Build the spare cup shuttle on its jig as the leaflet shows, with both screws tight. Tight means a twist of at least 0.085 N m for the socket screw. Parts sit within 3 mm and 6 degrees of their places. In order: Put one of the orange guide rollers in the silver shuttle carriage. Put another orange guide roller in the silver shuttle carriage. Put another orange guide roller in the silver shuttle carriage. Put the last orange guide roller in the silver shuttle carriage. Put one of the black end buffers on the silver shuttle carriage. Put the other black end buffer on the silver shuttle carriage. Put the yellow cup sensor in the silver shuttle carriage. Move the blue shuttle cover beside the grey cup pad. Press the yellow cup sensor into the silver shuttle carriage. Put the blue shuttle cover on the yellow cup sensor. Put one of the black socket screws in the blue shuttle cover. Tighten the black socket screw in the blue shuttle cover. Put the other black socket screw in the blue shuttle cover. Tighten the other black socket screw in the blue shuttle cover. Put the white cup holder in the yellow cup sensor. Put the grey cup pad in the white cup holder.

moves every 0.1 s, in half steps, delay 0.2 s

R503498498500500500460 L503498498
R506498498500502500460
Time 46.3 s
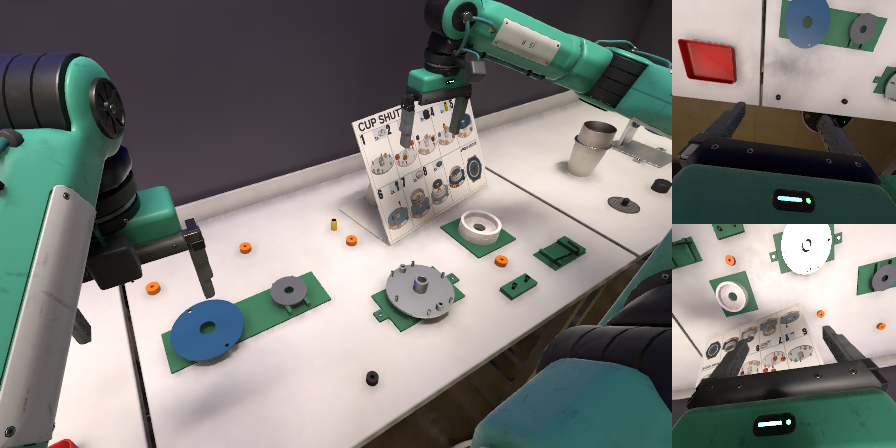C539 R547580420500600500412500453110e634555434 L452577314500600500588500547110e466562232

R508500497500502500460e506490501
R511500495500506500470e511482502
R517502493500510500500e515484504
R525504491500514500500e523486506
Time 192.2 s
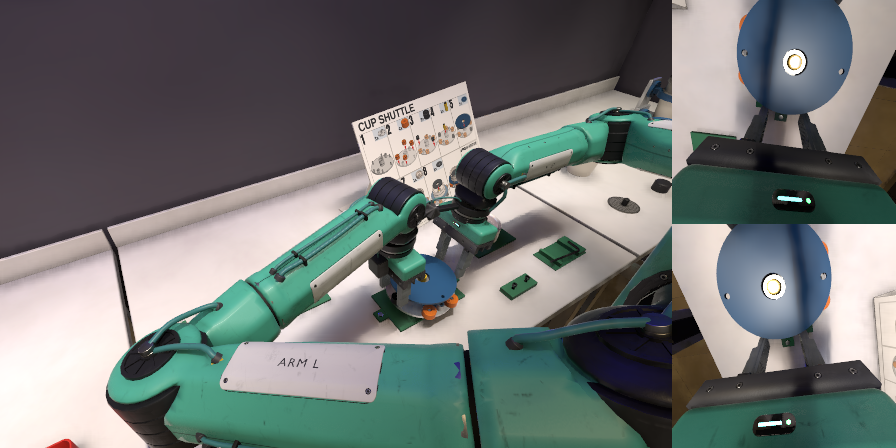C539 R559636387489599492450502586045e647585434 L528636370509600503551498414044e460589300

R493500493
L515500504
R492500491 L515500504
L512500504
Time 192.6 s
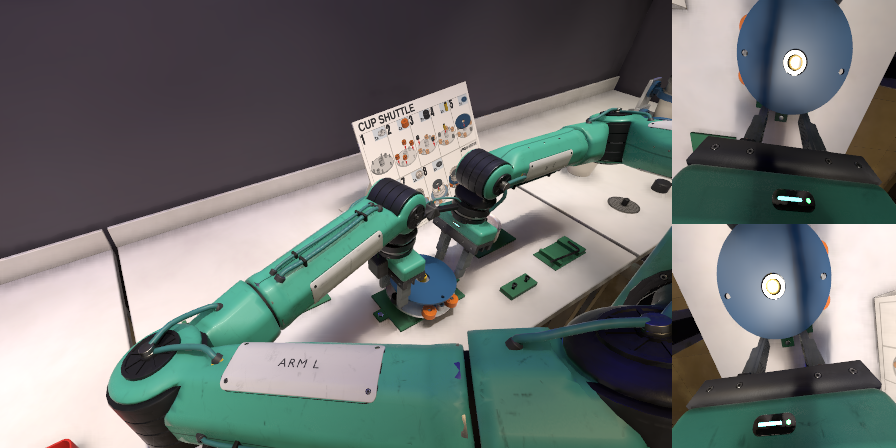C539 R559637387489599492450502586045e648585434 L528636370509599503551498414044e460589300

R492498491
hold
L515496504502500496500
hold
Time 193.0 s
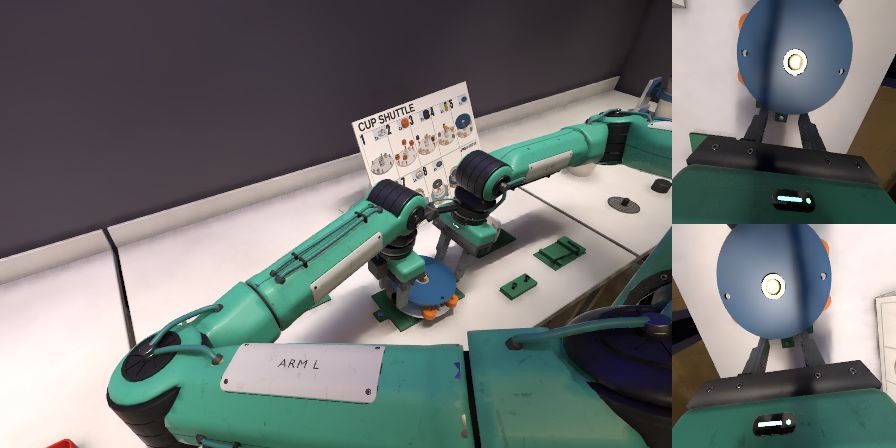C539 R559637387489599492450502586045e647586434 L528637370509599503551498414044e460589300

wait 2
R493496493 L512498504
hold
R496498493 L512500504
R496502493 L512502504
R496504493 L511502502
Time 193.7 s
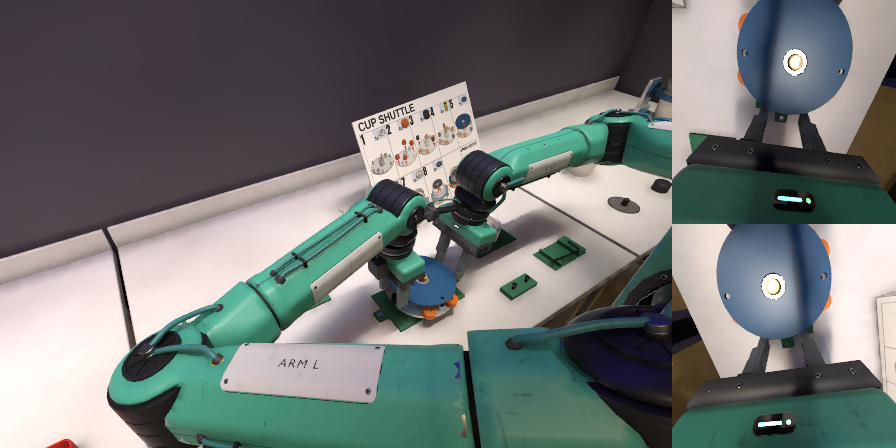C539 R559637387489599492450502586045e648586434 L528637370509599503551498414044e460589300

R496504493 L511502502
R496502493 L511504502
R496502493 L509504503
R496504493 L509504503
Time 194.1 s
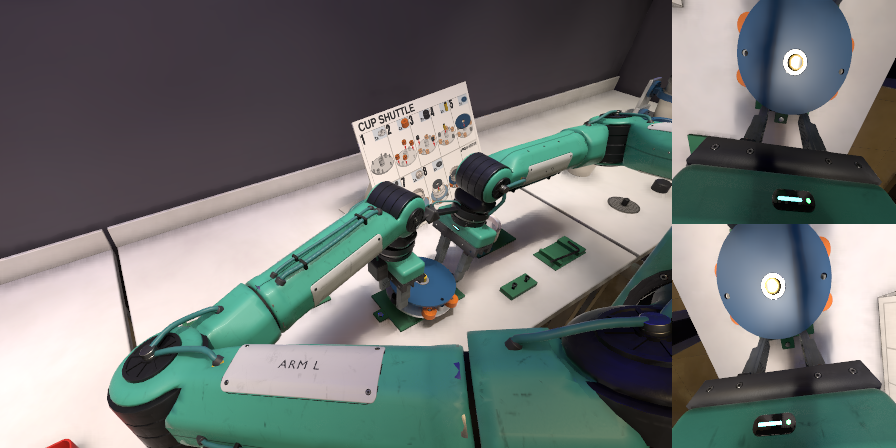C539 R559639387489599491450502586045e648587434 L528638370510599504551498414044e460590300

R496504493 L511504502
R496502493 L511502502
L511500502
R497498495
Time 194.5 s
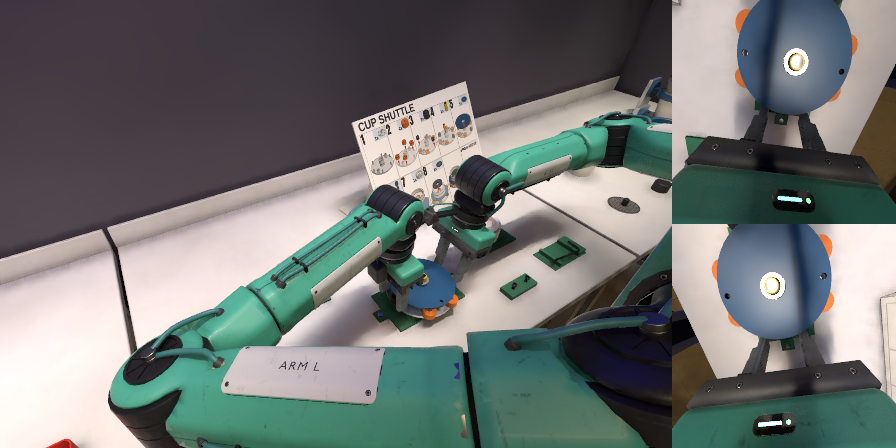C539 R559640387489599491450502586045e648587433 L528639370510599504551498414044e460590300

hold
R496498493
R496496493498502501500
hold
R496496493
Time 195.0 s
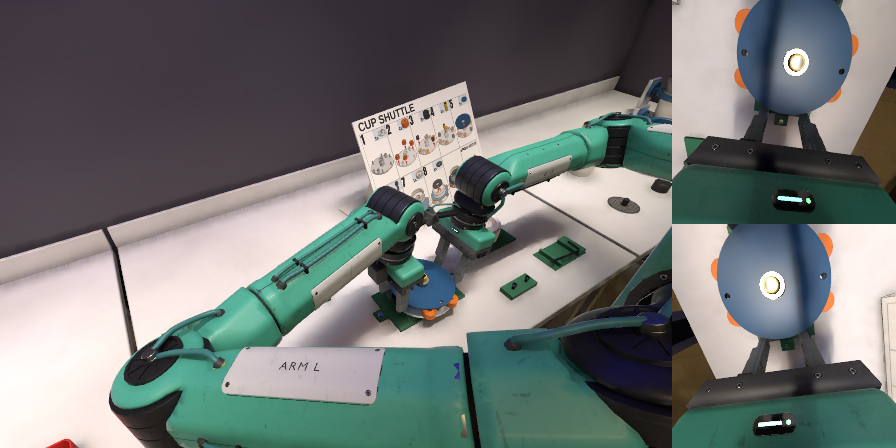C539 R559640388489599491450502586045e648587433 L528640370510599504551498414044e460590300

R496498493498500504500
R497500495 L509498503
L508498502
R499500496
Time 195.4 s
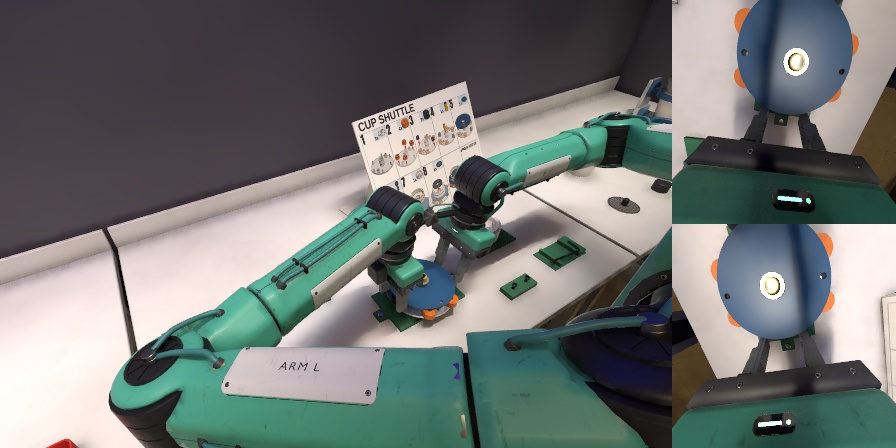C539 R559640387490599491450502587045e648587433 L528640370510599504551498414044e460590300

L507500500
hold
R497500495
hold
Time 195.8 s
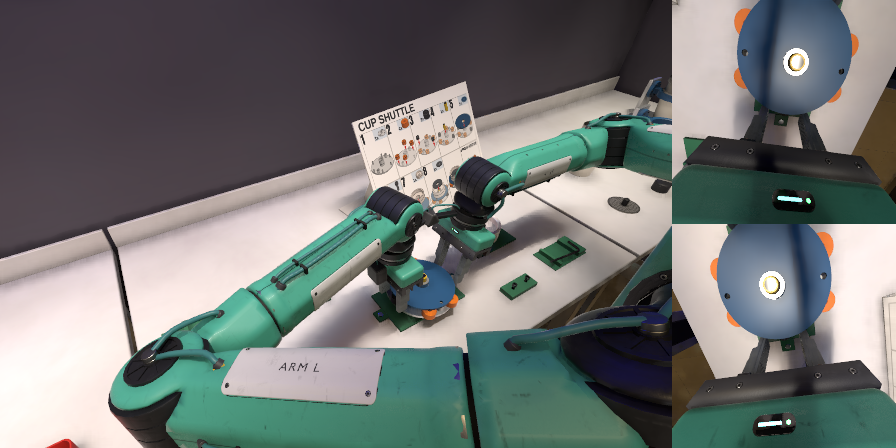C539 R559641387489599491450502586045e649588433 L528640370510599504551498414044e460591299

R498500497
L506500501
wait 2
R499498496
R501498497 L504500502
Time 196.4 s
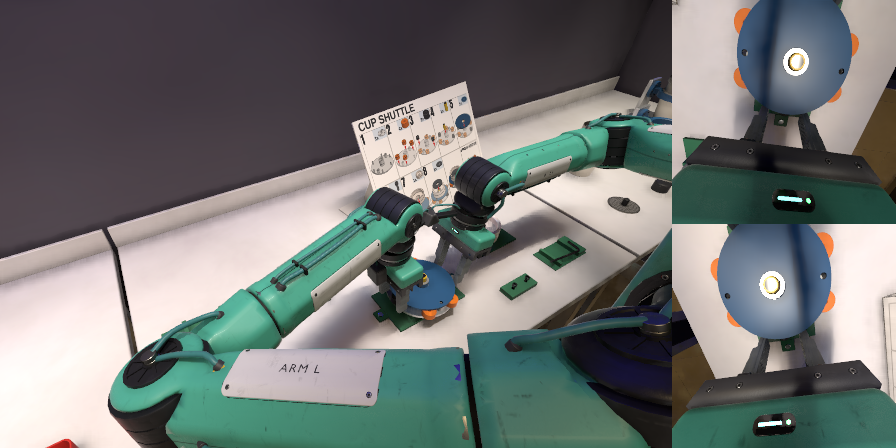C539 R559641387489599491450502586045e649588433 L528640370511599504551498414044e460591299

L503498501
R502498496
R503498498 L502498499
R506496498 L501498497
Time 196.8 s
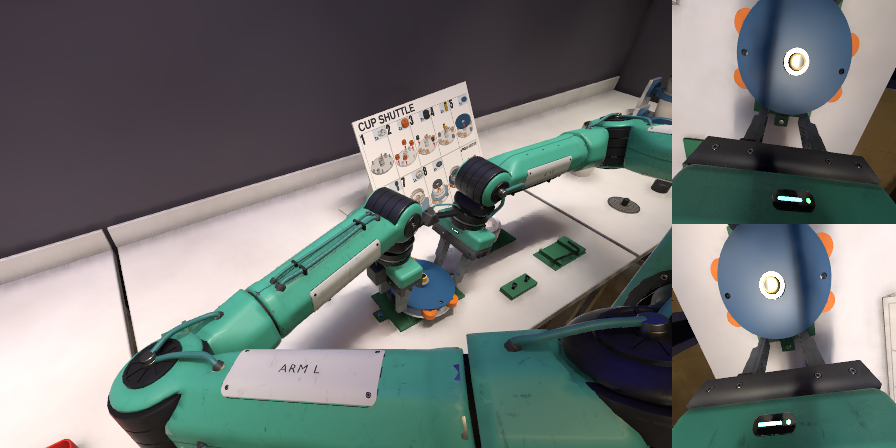C539 R559641387488599491450502587045e649588433 L528640370511599504550498414044e460591299

R507496500 L498498497
R507498503 L498496497
R507498503 L498496497
R508498502 L497496495
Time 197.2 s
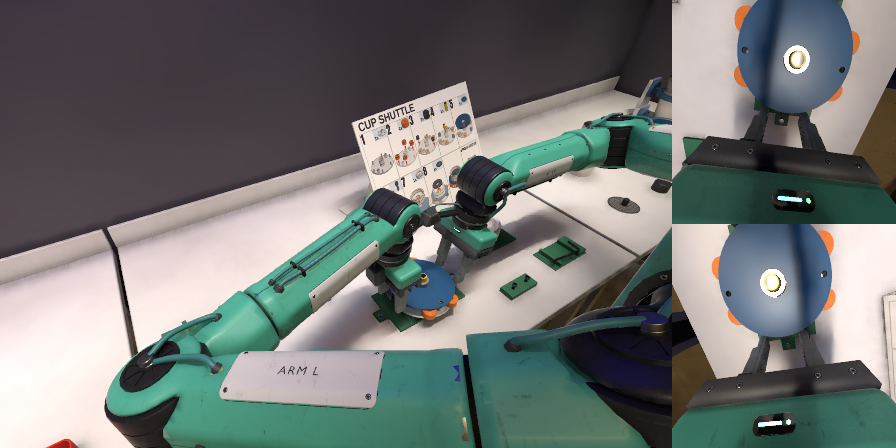C539 R560640387488599490450502587044e650588433 L528640370511599504550498414044e460590298

hold
hold
hold
hold
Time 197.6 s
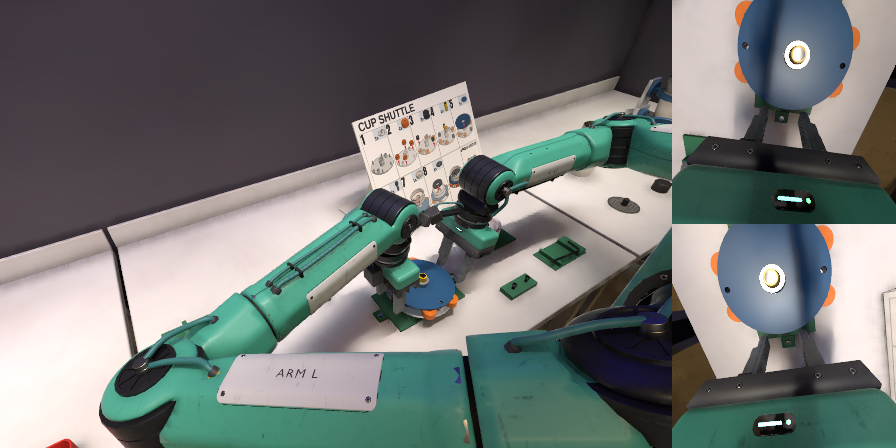C539 R561640388488599490450502587044e651588434 L527640369511599504551498414044e460590297

hold
L503498501
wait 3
R504494499500500500494 L502494499502502499500
R506486501502500499500 L501490497
R509476503503500498494 L497480495501502497500
R515468504503500498500 L492472496502502496500
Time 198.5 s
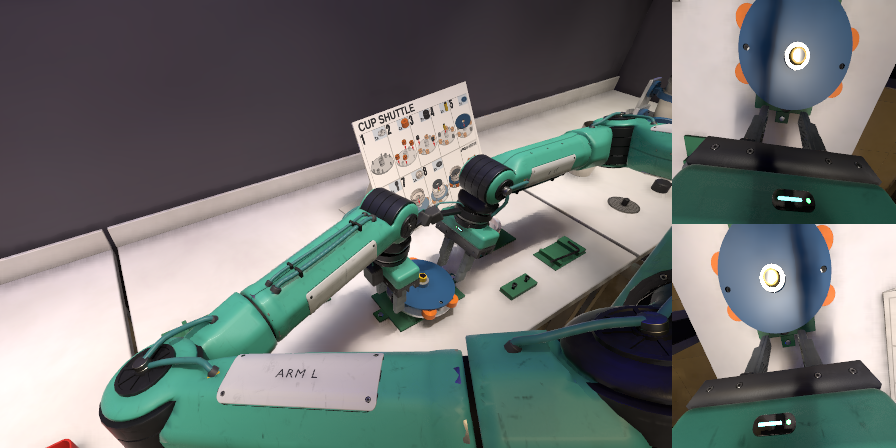C539 R561640388488599490450502587038e651588434 L527639369512599505550498413044e460590297

R528462503504500495496 L486464493503504493500
R542460498504500495500 L477460491504504492500
R554472491506498494500 L465468490504506492500
R562484485504498492500 L456482488504506492500
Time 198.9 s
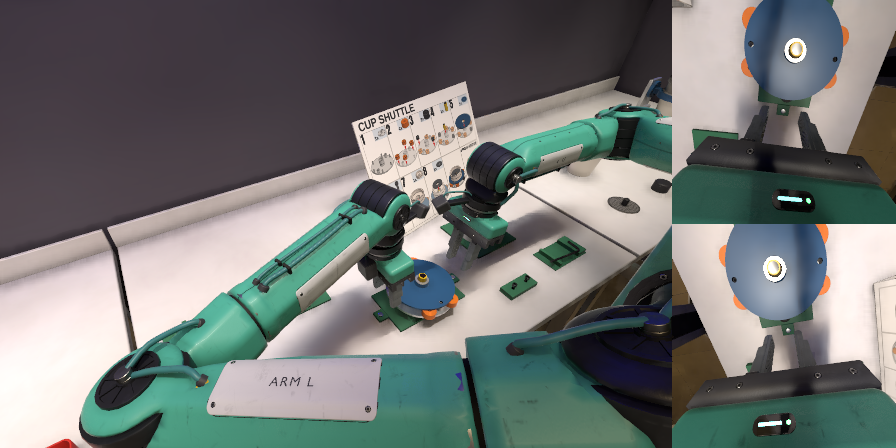C539 R565633389491599493450501587030e652584435 L524633368516599506548498412044e458587293

R567494482504500492500 L450494490506504491500
R571498480504500492500 L446498490506504491500
R571502477506498494500 L446500490504506492500
R569506481506498494500 L447498489504506492500
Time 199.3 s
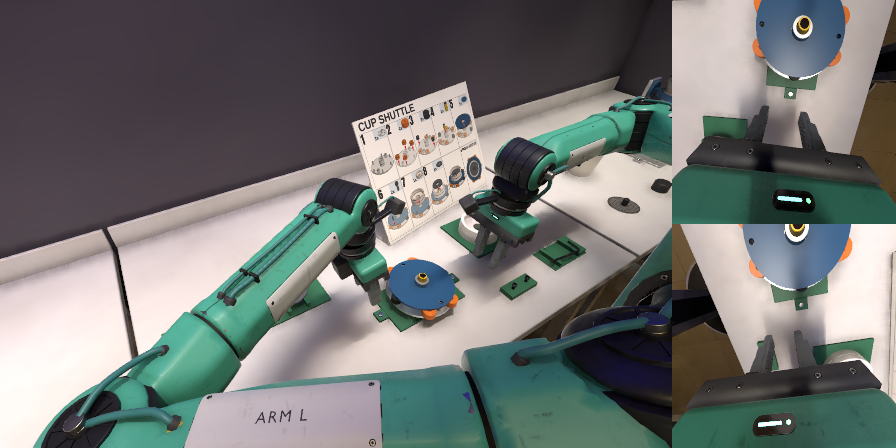C539 R578630386495600497450501586030e658580436 L514630366522597510545499411044e456582282

R558518486504500495500 L451498492504506492500
R546530489502500496500 L454500492506504494500
R527536494 L461500492506504494500
R515536497 L470496491504502495500
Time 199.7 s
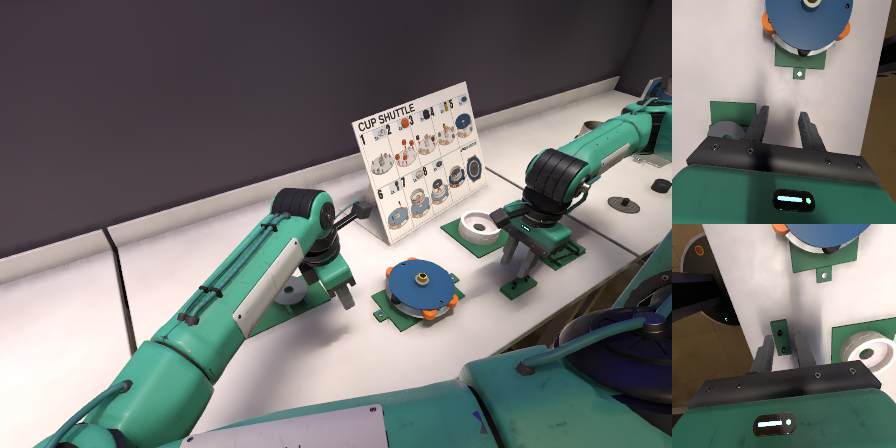C539 R590632383499600500449499586030e666581436 L504630364528595511541499409044e456579271

R504526499 L481496496502502496500
R503516501 L491498497
L496498498
R504502499
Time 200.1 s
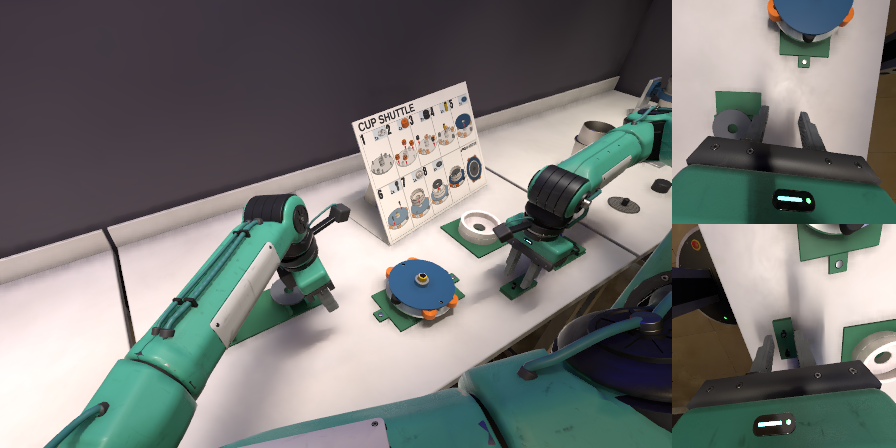C539 R593639382500600500449500586030e669585435 L497630363532594513539500408044e456577266

hold
hold
R502502499500500500494
R503508501
R503514501500500500496
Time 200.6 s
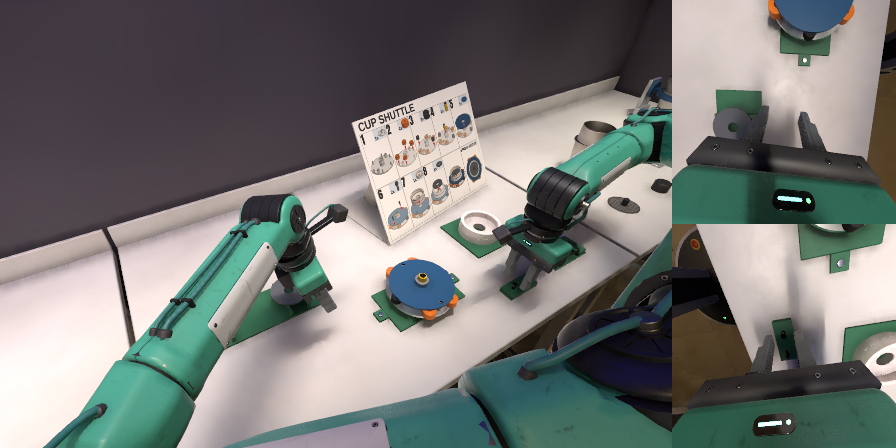C539 R593640382500600500449500586030e669585435 L496630363532594513539500408044e456577265

R503514501
R503512501
R504510499
hold
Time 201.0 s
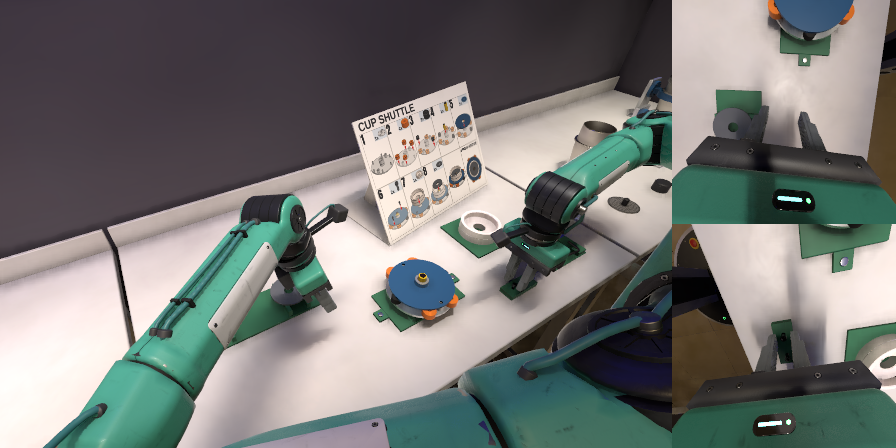C539 R593643382500600500449500586020e670587435 L496630363532594513539500408044e456577265

hold
hold
R502500499500500500494
hold
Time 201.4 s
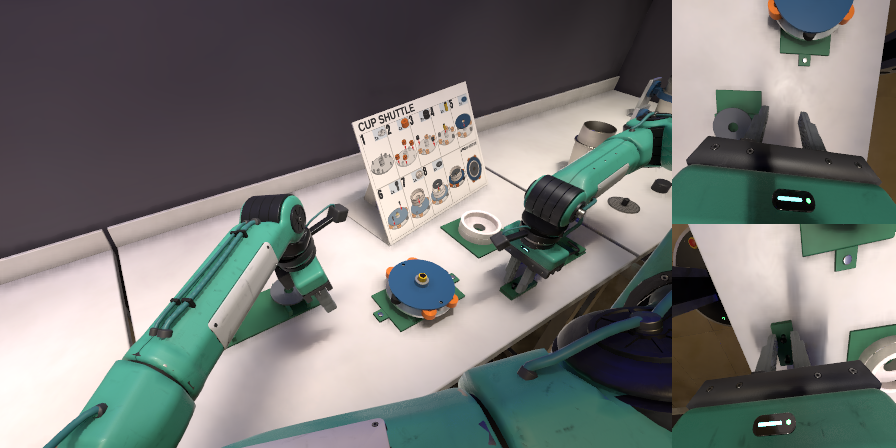C539 R594644382500600500449500586020e670587434 L496630363532594513539500408044e456577265

R502498499500500500495
hold
R503498501500500500497
hold
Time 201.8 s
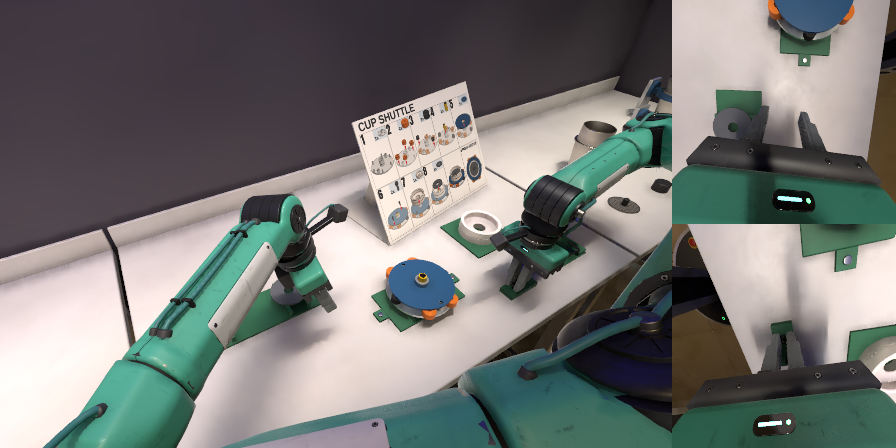C539 R594644382500600500449500586010e670587434 L496630363532594513539500408044e456577265

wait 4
R503496498
R503492498
R502486499
R503478501
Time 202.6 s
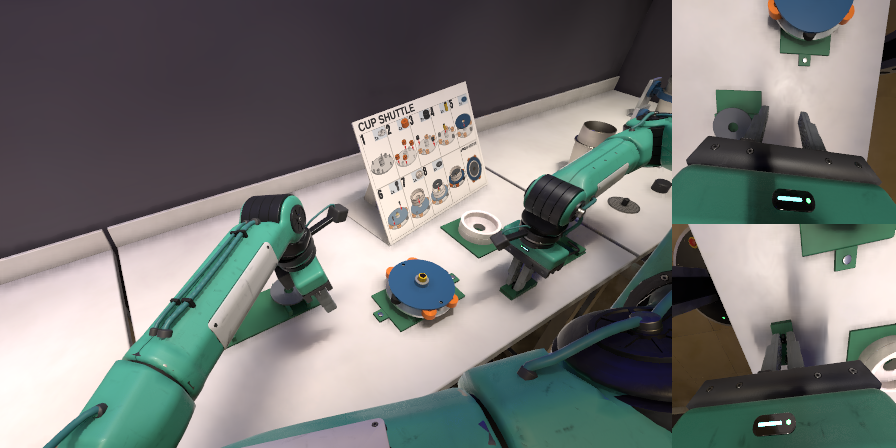C539 R594644382500600500449500586009e670587434 L496630363532594513539500408044e456577265

R504470499
R503464501
R500458500
R491454501e484468508
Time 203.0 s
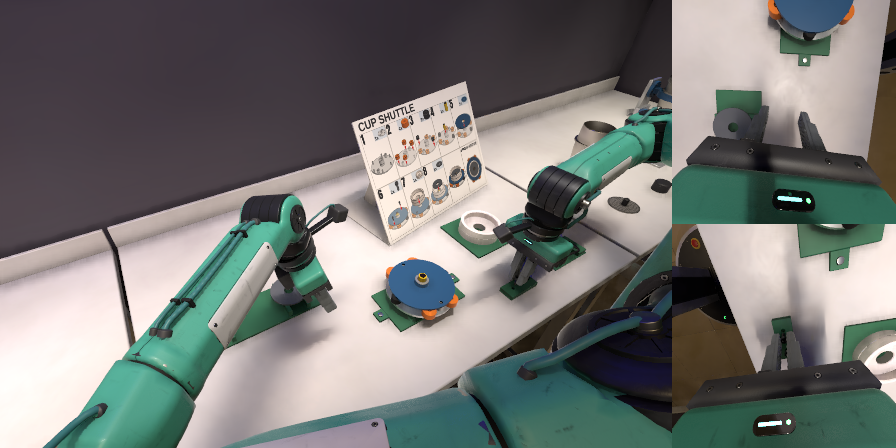C539 R594639382500600500449500586009e670585435 L496630363532594513539500408044e456577265

R472458504
R454466507
R442478507
R437486510
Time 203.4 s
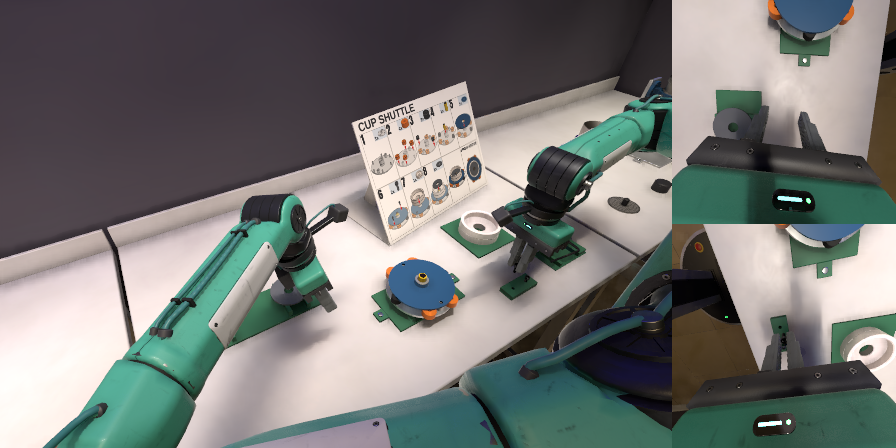C539 R590630383500600500449500586009e666579437 L496630363532594513539500408044e456576265

R436492511
R436492509
R436490509
R436488509
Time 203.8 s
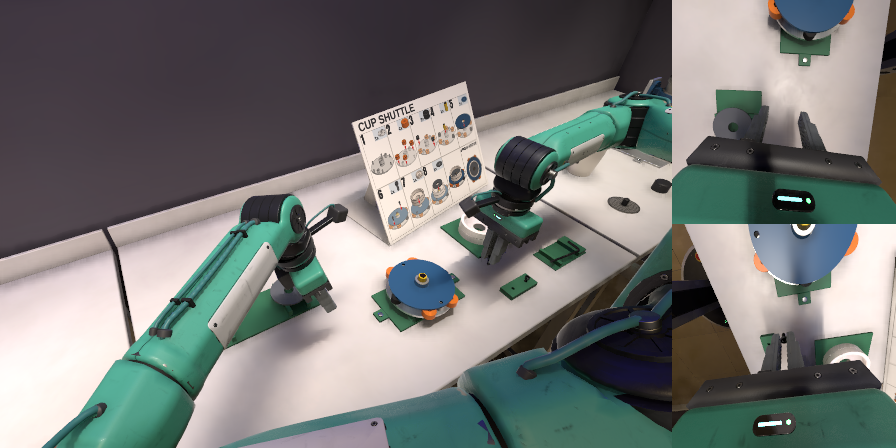C539 R578628385501600500449500586009e654578437 L496630363532594513539500408044e456577265

R439490509
R439492509
R440490511
R443490511
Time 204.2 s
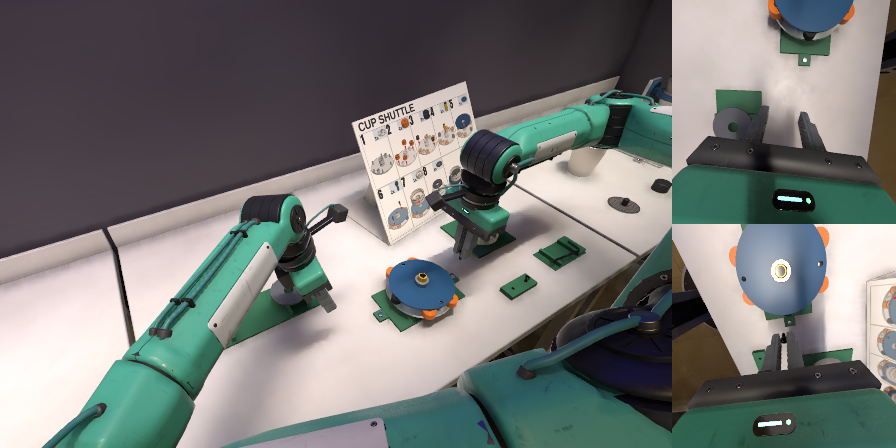C539 R562626388501600500449501586009e643577435 L496630363532594513539500408044e456576265

R442492510
R441494508
R444498506
R453504505
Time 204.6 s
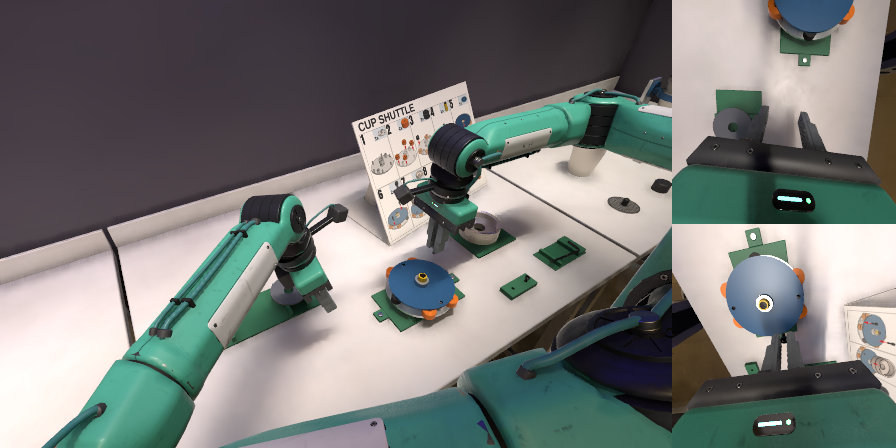C539 R549624390501600500449501586009e632575432 L496630363532594513539500408044e456576265

R464514504
R476522504
R487524502
R492522498
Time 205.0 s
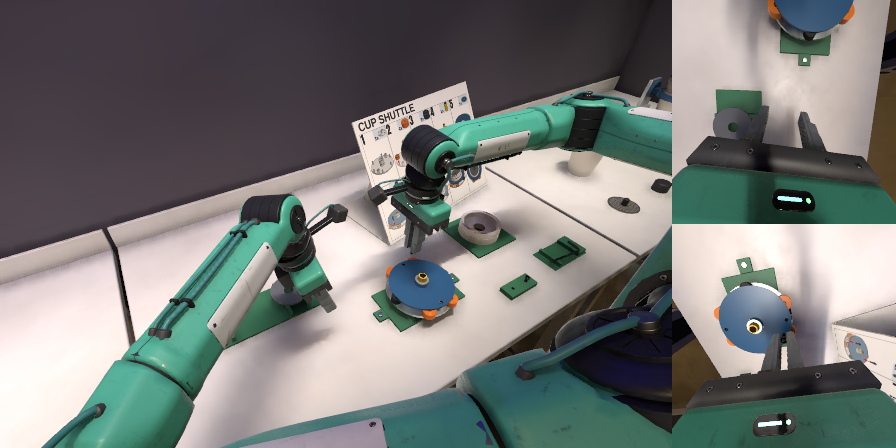C539 R539626391501600500449501586009e624575429 L496630363532594513539500408044e456576265

R496514498
R500508500
R503502501
hold
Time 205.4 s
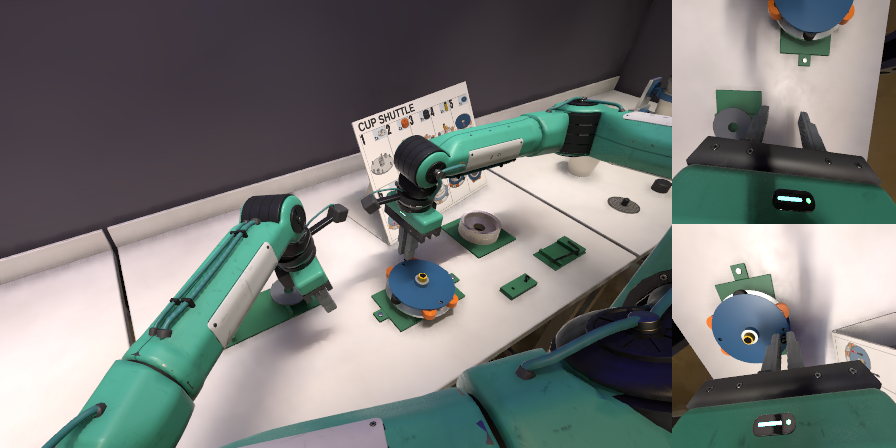C539 R537631391501600500449500586009e622577428 L496630363532594513539500408044e456577265

hold
R502498499
R502502499
R501508497
R502510499
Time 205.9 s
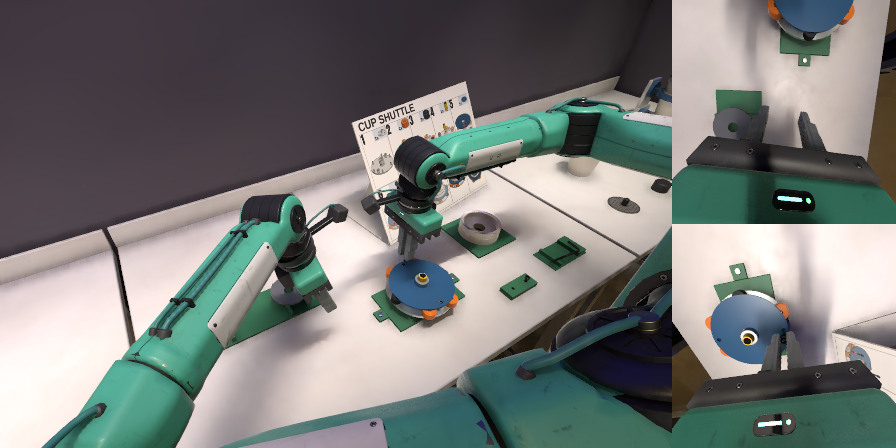C539 R537631391500600500449500586009e622578428 L496630363532594513539500408044e456576265

R502508499
hold
R503502498
R504502499
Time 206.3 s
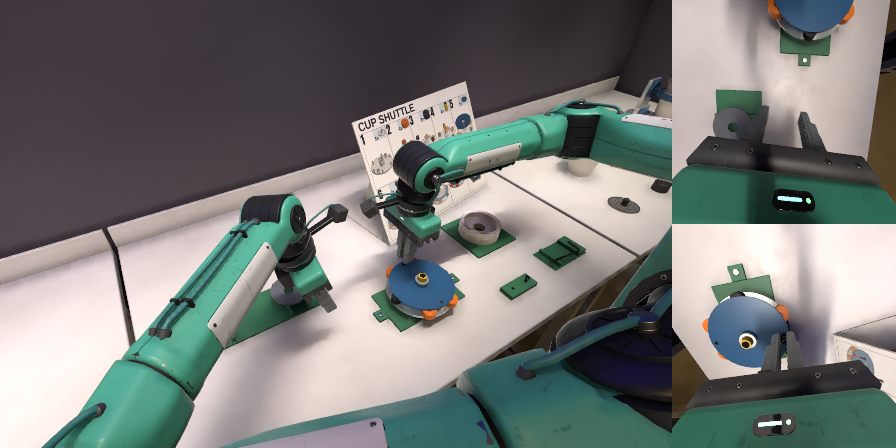C539 R536633391500600500449500586009e622579428 L496630363532594513539500408044e456576265

R503502501
R503502501
R502502499
R503502498
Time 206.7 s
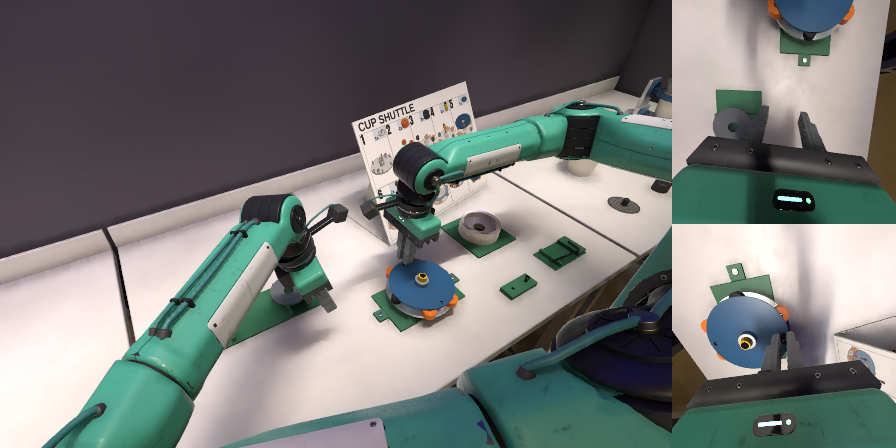C539 R536634391500600500449500586009e622579428 L496630363532594513539500408044e456576265

R503502498
hold
R503500501
R503502501
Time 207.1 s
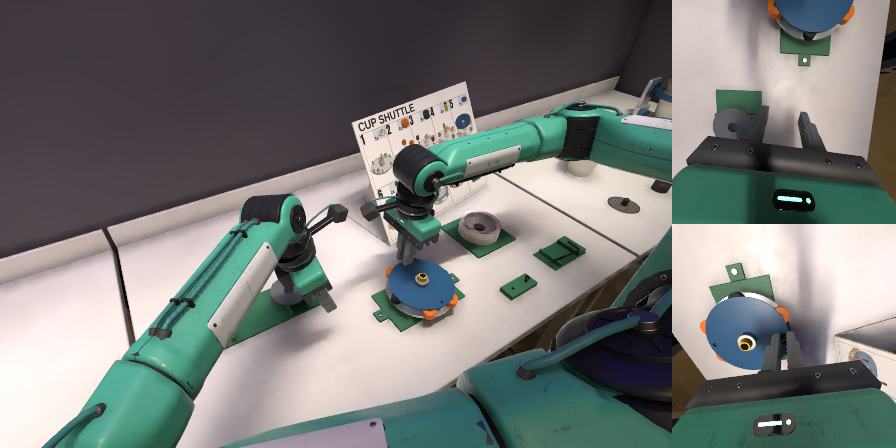C539 R536635391500600500449500586009e622579427 L496630363532594513539500408044e456576265

R502502499
hold
R502502499
hold
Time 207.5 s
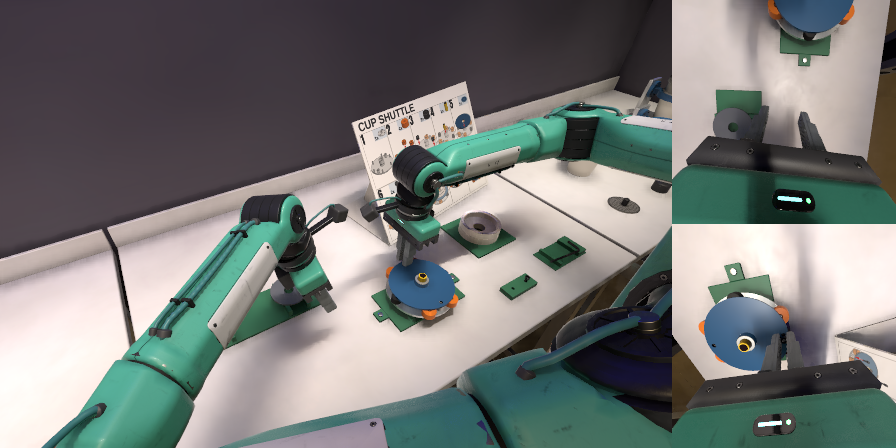C539 R536635391500600500449500586009e622580427 L496630363532594513539500408044e456576265

R502502499
hold
hold
hold
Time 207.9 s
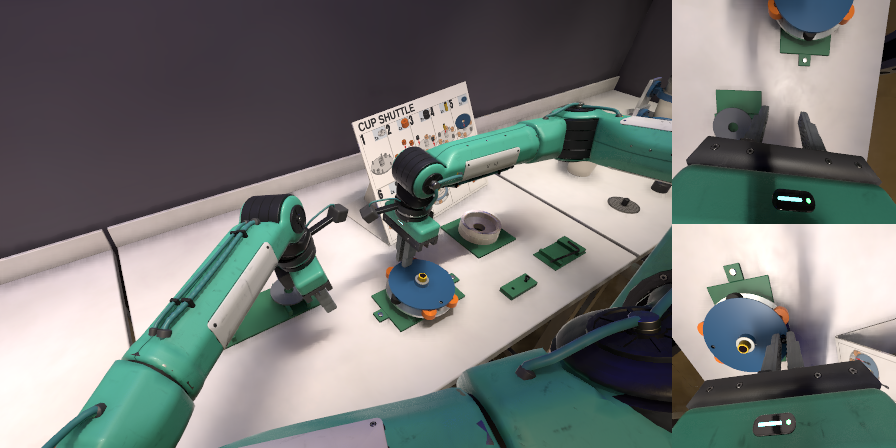C539 R536636391500600500449500586009e622580427 L496630363532594513539500408044e456576265

hold
R503498498
R505500497
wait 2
R503500501
hold
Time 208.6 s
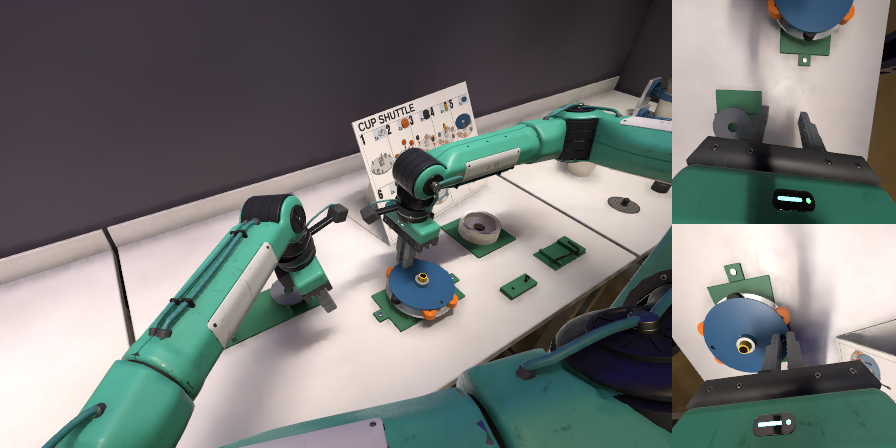C539 R536636391500600500449500586009e622580427 L496630363532594513539500408044e456576265

R504502499
hold
R503498501
R504498499
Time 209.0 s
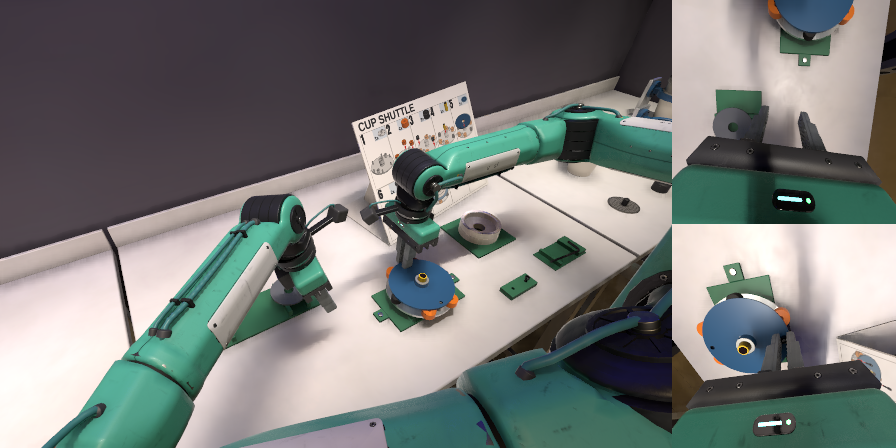C539 R536637391500600500449500586009e622580427 L496630363532594513539500408044e456576265

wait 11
R504498499500504500500
R504498499500516500500
R504498499500526500500
R504498499500530500500
R504498499500532500500
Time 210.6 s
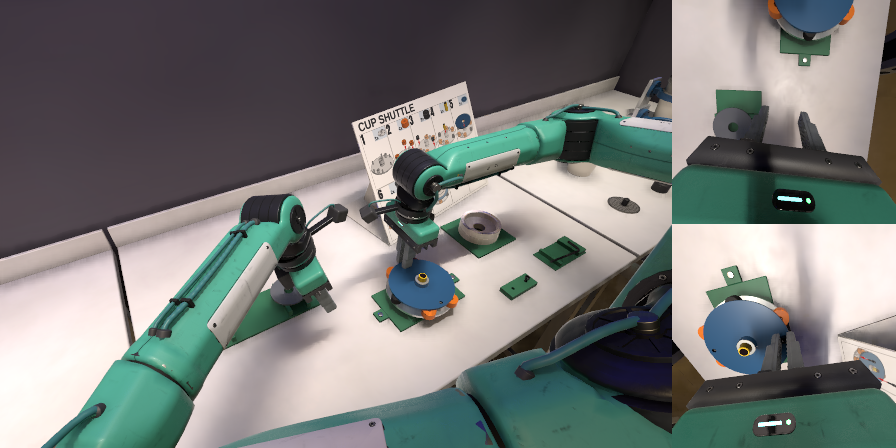C539 R536637391500600500456500590009e622581427 L496630363532594513539500408044e456577265

R504498499500532500500
R504498499500532500500
R504498499500532500500
R504498499500532500500
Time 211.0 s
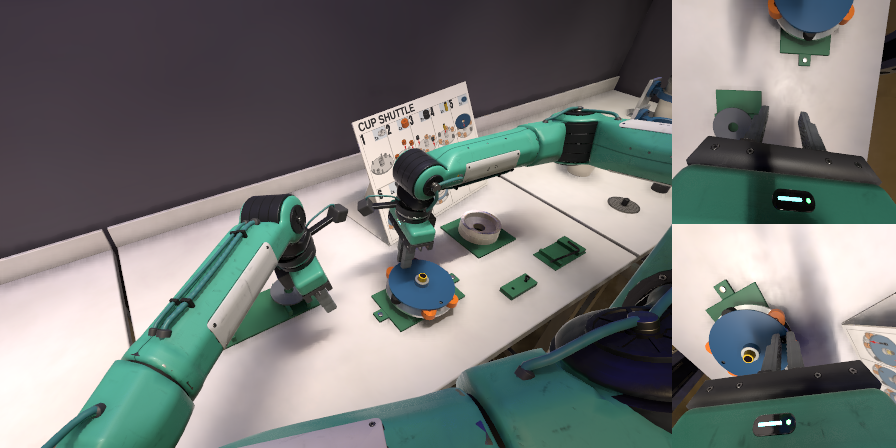C539 R536637391500600500477500597009e623582427 L496630363532594513539500408044e456577265

R504498499500532500500
R504498499500532500500
R504498499500532500500
R504498499500532500500
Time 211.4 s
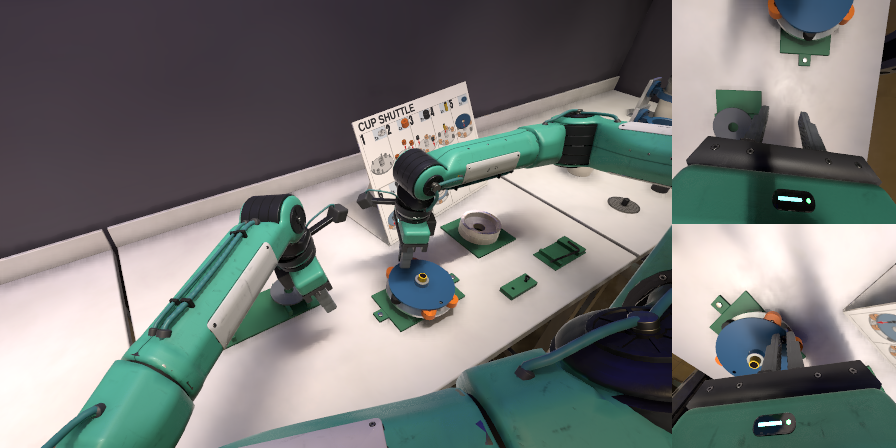C539 R536637391500600500500500600009e623583427 L496630363532594513539500408044e456576265

R504498499500532500500
R504498499500532500500
R504498499500532500500
R504498499500532500500
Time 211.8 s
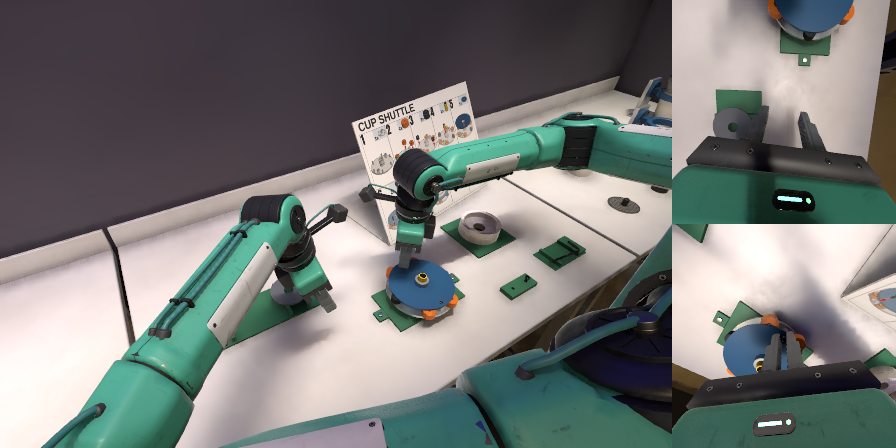C539 R536637391500600500523500597009e623584426 L496630363532594513539500408044e456576265

R504498499500532500500
R504498499500528500500
R504498499500516500500
hold
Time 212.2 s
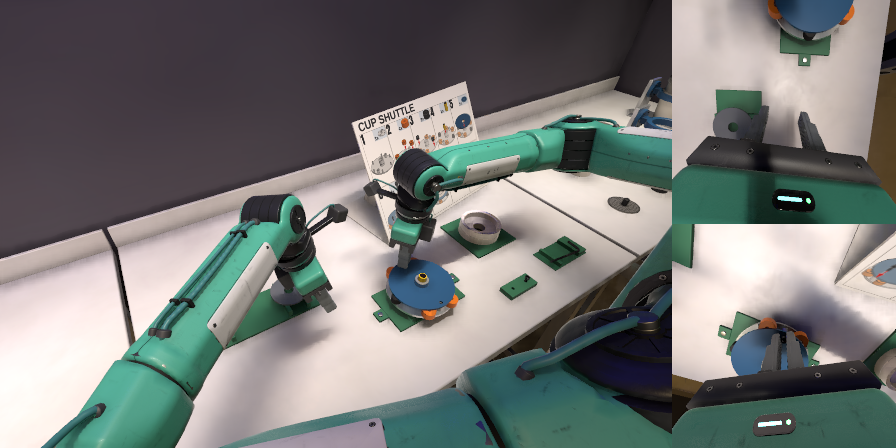C539 R536637391499600500545500589009e623586426 L496630363532594513539500408044e456576265

hold
R504498499500510500500
R504498499500538500500
R504498499500564500500
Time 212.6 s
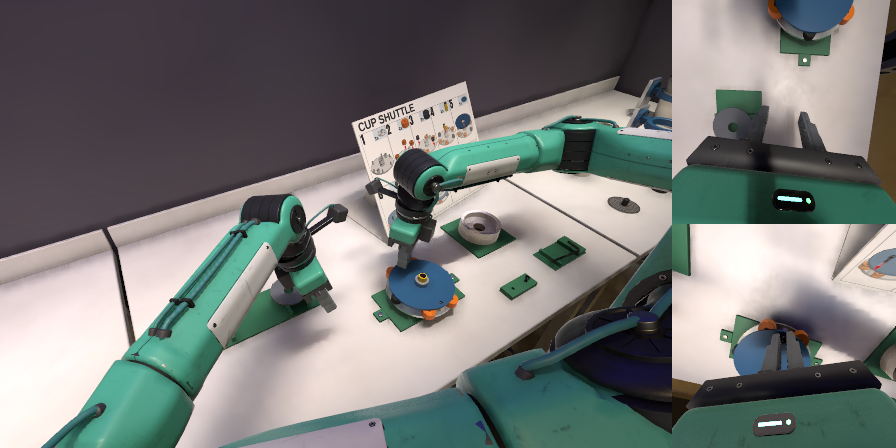C539 R536637391499600500549500587009e623586426 L496630363532594513539500408044e456577265

R504498499500576500500
R504498499499578498500
R504498499499578498500
R504498499500578500500
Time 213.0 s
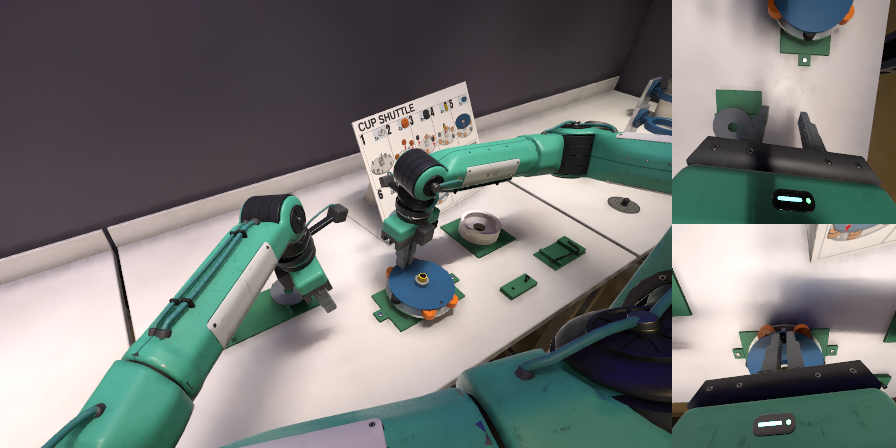C539 R536637391499600500583500556009e623589425 L496630363532594513539500408044e456577265

R504498499500578500500
R504498499500576500500
R504498499500576500500
R504498499500578500500
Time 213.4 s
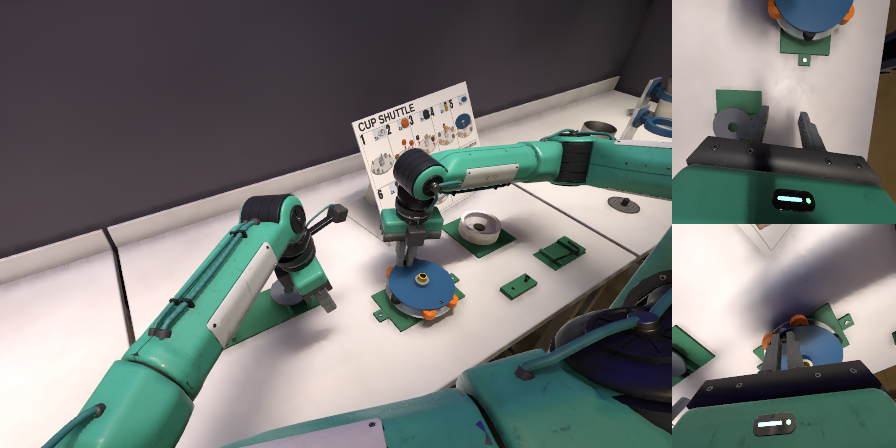C539 R536637391500600500600500503009e623593424 L496630363532594513539500408044e456577265

R504498499500578500500
R504498499500576500500
R504498499499574498500
R504498499499554498500
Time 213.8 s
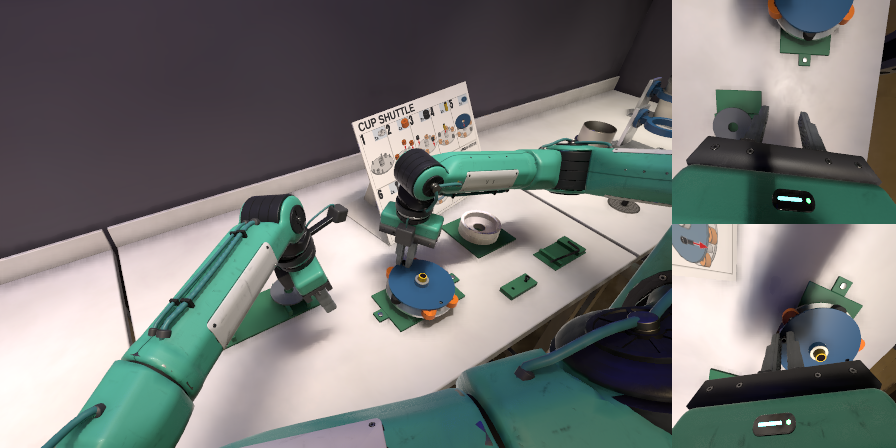C539 R536637391499600500585501448009e624597422 L496630363532594513539500408044e456577265

R504498499500526500500
hold
hold
R503498498500500500507
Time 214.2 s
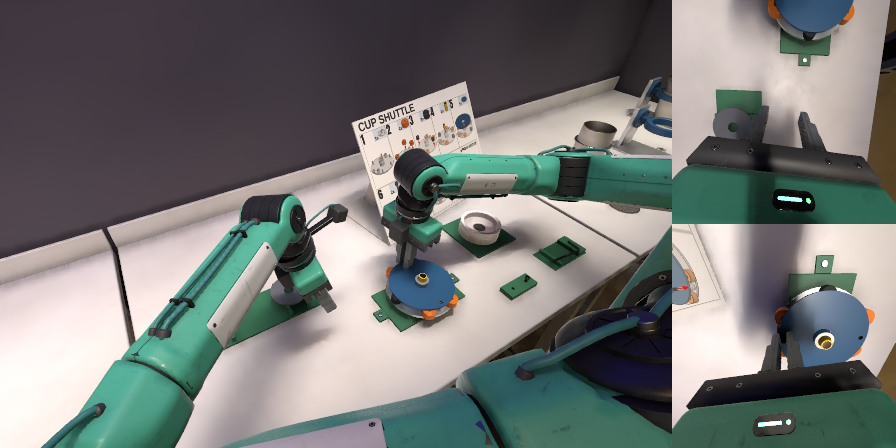C539 R536637391499600500565500424009e623601420 L496630363532594513539500408044e456577265

hold
hold
hold
R501498502500498500500
